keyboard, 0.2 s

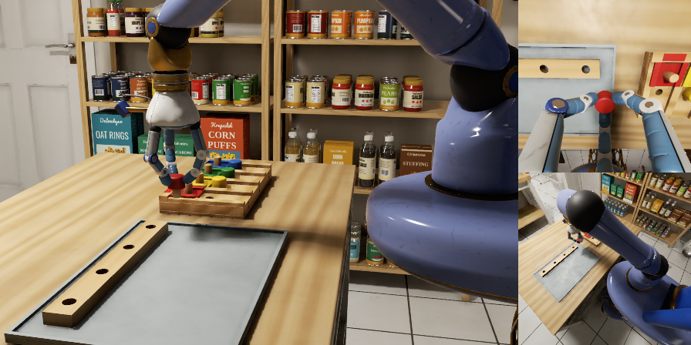R -145 275 953, 1 100 0, 66 0 75, 25, tips 0 -19 146, 18 10 146, -18 11 146. Base. Camera 384, 0 27 96, 100 0 0

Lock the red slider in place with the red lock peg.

> d16 w44 x15
